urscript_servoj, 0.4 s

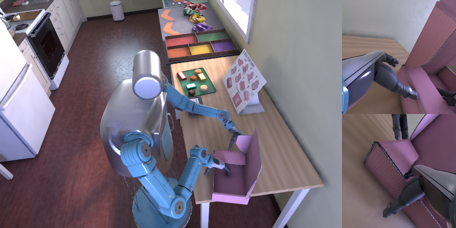R joints 30 22 -65 112 0 -88 59, 391 -59 19, -3 -8 -100, 99 12 -4, 96, tips 15 -13 123, 21 106 124, 5 105 126. L joints 25 22 -28 85 67 -44 30, 519 63 74, -10 -85 -52, -99 4 13, 96, tips 23 9 124, 21 -106 124, 4 -106 125. Torso joints 345. Base. Camera 314 -747 1166, -14 70 -70, 99 10 -9
servoj([0.5274, 0.3778, -1.1375, 1.9603, -0.0086, -1.5327, 1.0278]) # right
rq_move(0) # right
set_thumb([0.015, -0.013, 0.123]) # right
set_index([0.021, 0.106, 0.124]) # right
set_middle([0.005, 0.105, 0.126]) # right
servoj([0.4426, 0.3842, -0.4910, 1.4891, 1.1645, -0.7657, 0.5263]) # left
rq_move(0) # left
set_thumb([0.023, 0.009, 0.124]) # left
set_index([0.021, -0.106, 0.124]) # left
set_middle([0.004, -0.106, 0.125]) # left
set_torso([0.345])
set_base([0.000, 0.000, 0.0000])

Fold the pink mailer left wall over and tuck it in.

servoj([0.5306, 0.3716, -1.1303, 1.9254, 0.0416, -1.5213, 1.0093]) # right
set_index([0.022, 0.106, 0.124]) # right
set_middle([0.007, 0.109, 0.126]) # right
servoj([0.4673, 0.3800, -0.4952, 1.5025, 1.1483, -0.7963, 0.5660]) # left
set_thumb([0.017, 0.012, 0.123]) # left
set_base([0.000, 0.000, 0.0002])
